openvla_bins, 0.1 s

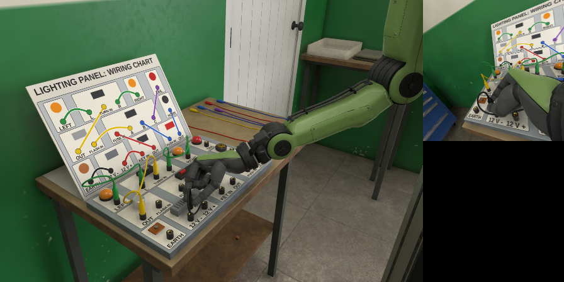R -41 122 701, -48 84 -27, -82 -32 48, 0, tips 15 36 124, 16 58 126, 6 45 62, -10 43 55. Camera 1332, 1 -88 -47

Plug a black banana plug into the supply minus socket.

129 129 128 128 128 128 0 128 128 128 128 128 128 128 128 128 128 128 128
